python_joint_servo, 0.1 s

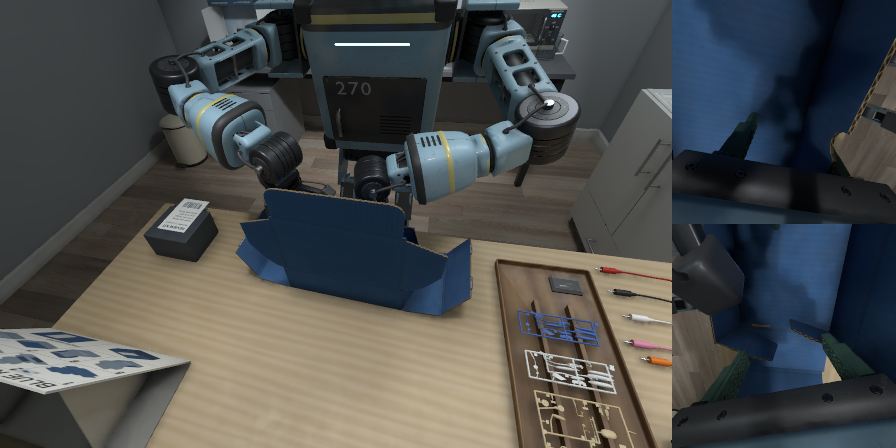R joints 107 26 -100 92 92 -80 -38, 486 -107 89, -6 1 -100, 97 24 -5, 93. L joints 97 20 -101 96 81 -77 -15, 433 50 16, -3 0 -100, -100 5 3, 63. Torso joints 472. Base. Camera 942 124 602, -69 -21 -70, -23 97 -7
right.servo_j([1.867, 0.458, -1.753, 1.603, 1.613, -1.398, -0.672])
right.gripper.move(0.093)
left.servo_j([1.700, 0.342, -1.763, 1.675, 1.407, -1.348, -0.255])
left.gripper.move(0.063)
torso.move(0.472)
base.move(0.000, 0.000, 0.000)

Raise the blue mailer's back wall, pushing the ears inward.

right.servo_j([1.862, 0.461, -1.782, 1.634, 1.549, -1.358, -0.642])
right.gripper.move(0.094)
left.servo_j([1.680, 0.331, -1.767, 1.629, 1.429, -1.344, -0.294])
left.gripper.move(0.064)
